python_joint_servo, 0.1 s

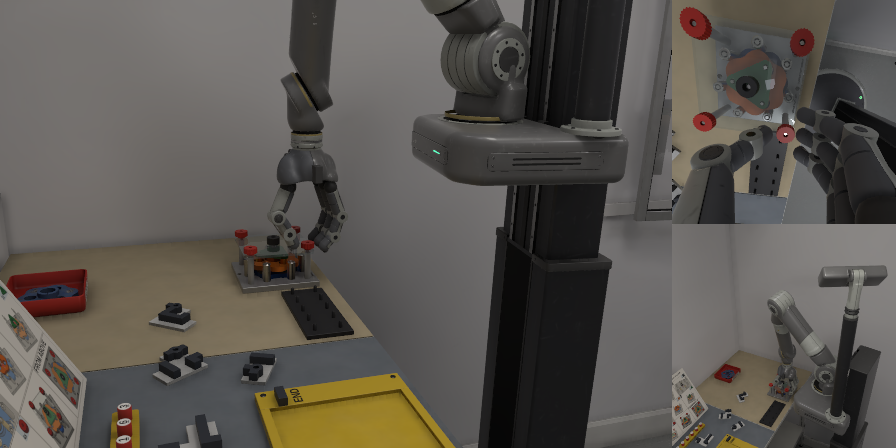R joints -16 35 -36 144 66 24 76, 356 -98 97, 0 0 -100, -97 -23 0, 31, tips 0 -28 176, 30 25 178, 0 26 178, -30 25 178. Torso joints 873. Base. Camera 500 1081 467, -16 -95 -28, -99 16 2
arm.servo_j([-0.285, 0.613, -0.624, 2.507, 1.149, 0.421, 1.320])
arm.gripper.move(0.031)
arm.move_thumb(0.000, -0.028, 0.176)
arm.move_index(0.030, 0.025, 0.178)
arm.move_middle(0.000, 0.026, 0.178)
arm.move_ring(-0.030, 0.025, 0.178)
torso.move(0.873)
base.move(0.000, 0.000, 0.000)

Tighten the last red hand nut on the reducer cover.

arm.servo_j([-0.182, 0.573, -0.512, 2.509, 1.071, 0.342, 0.924])
arm.move_thumb(0.000, -0.027, 0.176)
arm.move_index(0.030, 0.026, 0.178)
arm.move_middle(0.000, 0.027, 0.178)
arm.move_ring(-0.030, 0.026, 0.178)
